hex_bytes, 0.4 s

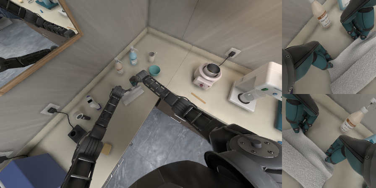R -61 798 426, 11 99 -10, -77 15 62, 2, tips 15 34 126, 23 52 126, 3 50 127, -12 47 121. L -172 797 338, 8 99 -12, 45 -14 -88, 1, tips 15 -36 125, 21 -53 126, 4 -50 127, -12 -47 122. Base. Camera 1696, 0 92 39, 100 0 0

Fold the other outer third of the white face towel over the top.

8567556F44CD8067EEFFF7FA7BB81A7FD82180F7FF81180A8008008008468BB6F6B2E802824FFF7F483F8208017D98147FC7F380D800800800800800800
